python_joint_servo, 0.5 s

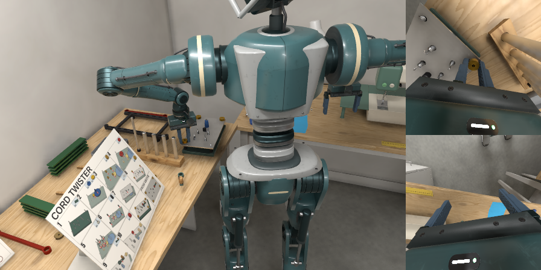R joints 68 88 -95 135 -110 72 -130, 273 -332 166, 0 0 -100, 0 100 0, 110. L joints 56 74 -98 122 57 -62 71, 291 313 67, 0 0 -100, -25 97 0, 23. Torso joints 503. Base. Camera -903 210 869, 84 2 -55, -3 -100 -7
right.servo_j([1.180, 1.534, -1.654, 2.355, -1.928, 1.251, -2.262])
right.gripper.move(0.110)
left.servo_j([0.969, 1.290, -1.712, 2.126, 0.993, -1.074, 1.246])
left.gripper.move(0.023)
torso.move(0.503)
base.move(0.000, 0.000, 0.000)

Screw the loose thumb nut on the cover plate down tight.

right.servo_j([1.178, 1.532, -1.656, 2.353, -1.932, 1.248, -2.260])
left.servo_j([1.019, 1.287, -1.772, 2.123, 0.999, -1.059, 0.228])
left.gripper.move(0.020)
torso.move(0.504)
